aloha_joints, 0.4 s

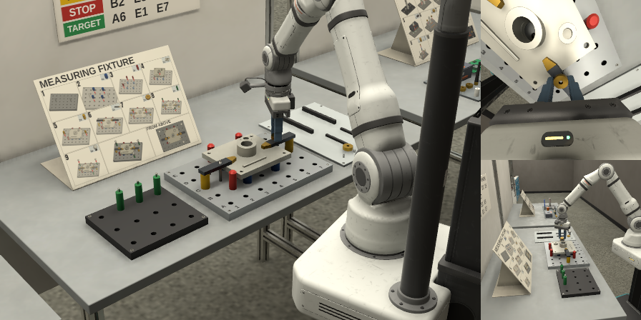R joints 33 32 107 1 42 103, 491 -283 93, 0 1 -100, 69 -73 -1, 28. Torso joints 535. Camera -390 1185 949, 49 -72 -48, -83 -56 0
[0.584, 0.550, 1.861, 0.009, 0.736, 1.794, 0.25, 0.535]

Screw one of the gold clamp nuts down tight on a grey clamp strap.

[0.585, 0.548, 1.863, 0.012, 0.734, 2.614, 0.39, 0.535]
